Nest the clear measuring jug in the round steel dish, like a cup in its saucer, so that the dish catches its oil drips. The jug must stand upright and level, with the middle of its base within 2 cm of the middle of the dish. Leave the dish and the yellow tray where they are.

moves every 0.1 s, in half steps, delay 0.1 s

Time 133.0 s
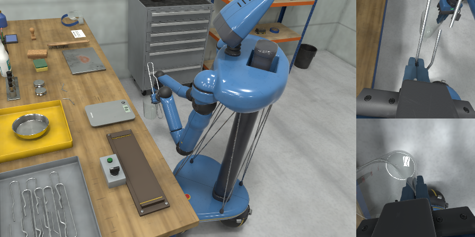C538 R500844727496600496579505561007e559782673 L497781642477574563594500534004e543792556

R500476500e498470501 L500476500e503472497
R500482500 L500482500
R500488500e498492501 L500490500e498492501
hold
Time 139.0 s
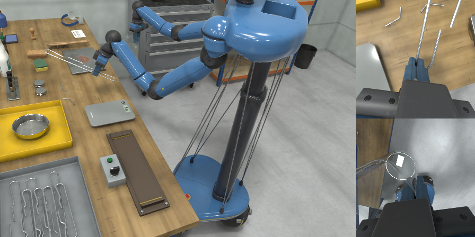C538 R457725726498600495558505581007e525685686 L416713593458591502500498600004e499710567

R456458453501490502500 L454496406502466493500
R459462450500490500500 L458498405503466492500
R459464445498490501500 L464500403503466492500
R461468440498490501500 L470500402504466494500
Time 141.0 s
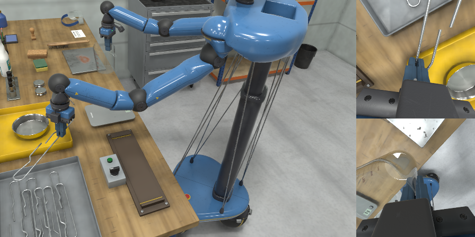C538 R425708653500600495526504596007e504664650 L407719481494600492402495520004e480690513

R496508424500490500500 L544508405506466498500
R498510425500490500500 L547508408504466500500
R499514427498488501500 L552506413504468500500
R501516431498488501500 L554506418504470499500
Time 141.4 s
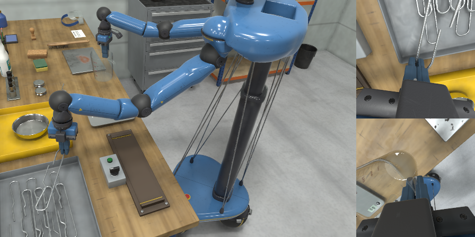C538 R424710636501600495518504598007e503664641 L417722460496600496400496493004e484687501

R502516439498488501500 L550506426502472499500
R502518452500490500500 L545506441502476499500
R502516462500492500500 L536504456502480499500
R503508480498494501500 L520500475
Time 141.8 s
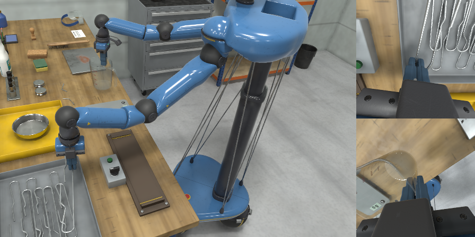C538 R424714623501600496510504599007e503663633 L427724444498600499404498473004e490687492

L506498493498498501500
hold
hold
hold
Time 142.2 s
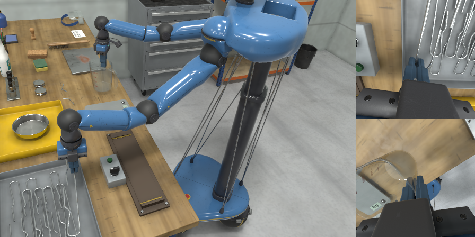C538 R425715622501600495508505600007e504663632 L429724442497600498405497470004e491687491

L502498499
L504498499
hold
R500498500
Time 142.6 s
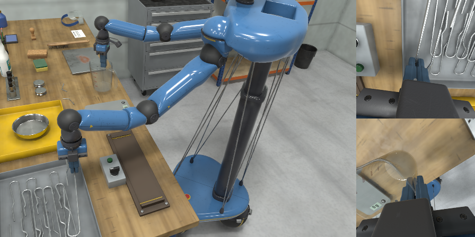C538 R425715621501600495508505600007e504663632 L429724442497600498404497470004e491687491

hold
R500498500500500500500 L502496499
hold
R502500499
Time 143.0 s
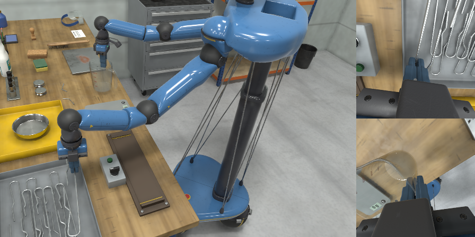C538 R424715621501600495508505600007e503662632 L429723442498600498404497471004e491687491

R503504501 L500498500
R503508501
R501510502
R500510500
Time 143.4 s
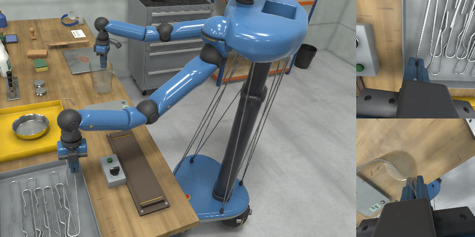C538 R425717621501600495508505600007e504663632 L429724442498600498404497471004e491687490

R502508499
R502506499
R503504501
R501504502
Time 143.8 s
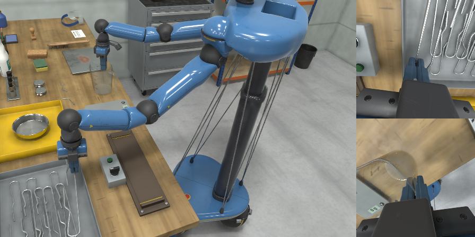C538 R425719621501600495508505600007e504664632 L429724442498600498404497471004e491687490

R501504502
R500502500
R500504500
R502498499
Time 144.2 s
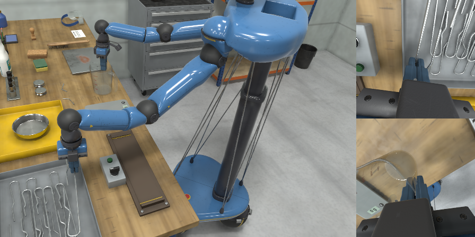C538 R424720622501600495508505600007e504664632 L429723442497600498404497471004e491687490

hold
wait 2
R501498502
hold
hold
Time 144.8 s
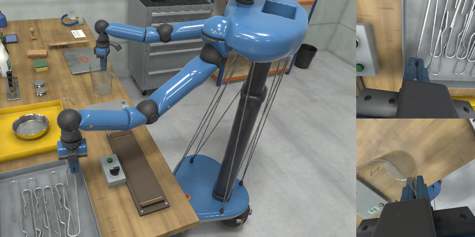C538 R425720622501600495508505600007e504664632 L429724442498600498404497471004e491687490

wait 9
R502498499500500500519 L502500499
R502500499 L502502499
L504504499500498500500
L503506497499496498500
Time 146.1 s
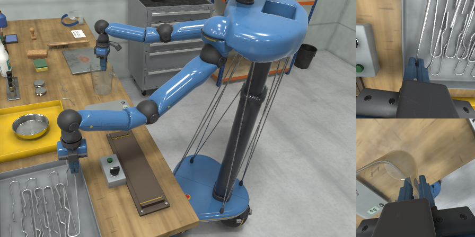C538 R425720622501600495508505600023e504664632 L429724442498600498405497470004e491687490

L504506494501494497500
R501498502 L506506493501492497500
R501490502 L508510493501492497500
R501480502 L509512490501492497500
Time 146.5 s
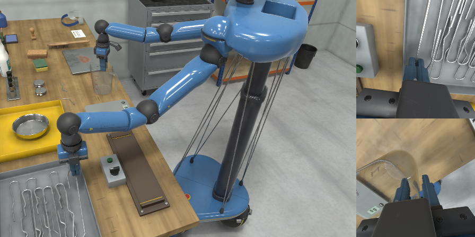C538 R425720622501600495508505600026e504664632 L430726441500600500406499466004e491686490

R501468502 L509510490500490496500
R503462503 L509510490502488495500
R501458504 L509512490503490497500
R501458504 L507514491501492497500
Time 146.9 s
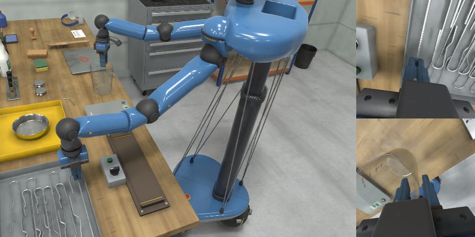C538 R425713622501600495508505600026e504663632 L432729438503600502409503458004e491684488

R503464507 L506514493499494498500
R503476514 L505516496499496498500
R506480526 L501516497
R507482538 L500514500500498500500
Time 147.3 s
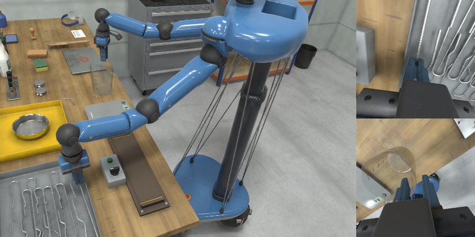C538 R425706624501600495508505600026e503661633 L433733437504600503411505455004e491683487

R509486555 L500514500
R511490571 L500516500
R512494585 L501514502
R515496597 L501514502
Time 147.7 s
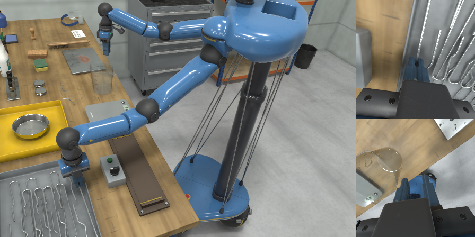C538 R427703638501600495508505600026e504665639 L433737437504600503411505454004e491682487

R517502603 L500514500
R514506606 L500512500
R514508600 L502512499
R516506590 L503512501
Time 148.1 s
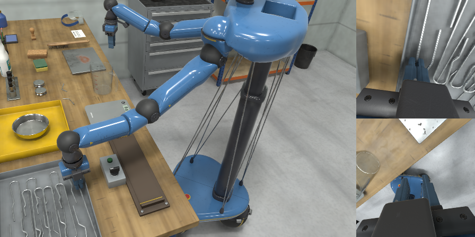C538 R430704661501600495508505600026e505669652 L433740437504600503411505454004e491683487

R515504576 L501510502
R513502559 L501510502
R509500533 L500506500
L500502500
